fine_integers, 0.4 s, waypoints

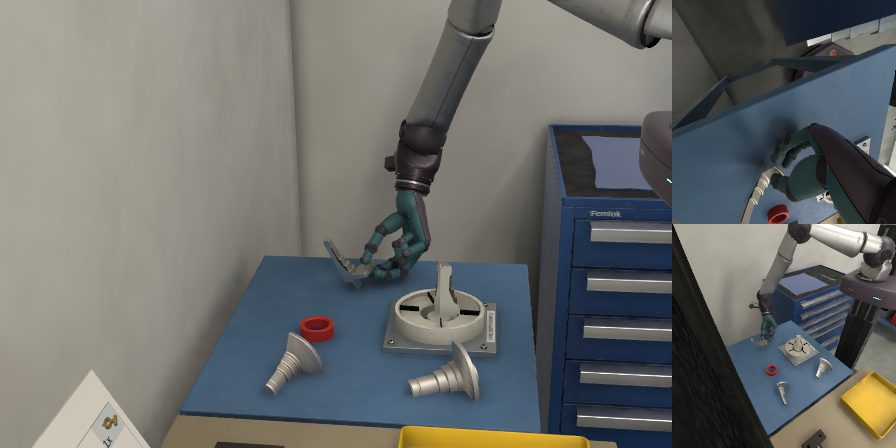R 500 -288 33, 74 46 -49, -59 7 -81, 13, tips 17 31 125, 30 57 126, 7 59 125, -10 43 56, -22 42 51. Base. Camera 576 1156 690, -1 -93 -37, -100 2 -3
50021,-28763,3338,-16176,13562,-3780,1253,1677,3068,12489,2954,5719,12574,735,5923,12498,-1022,4288,5607,-2188,4178,5060,0,0,0

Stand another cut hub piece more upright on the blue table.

49025,-28541,2938,-18627,15583,-5288,1742,1471,2895,12373,2435,6210,12569,635,6189,12497,-1013,3920,6235,-2096,3951,5581,1,6,3
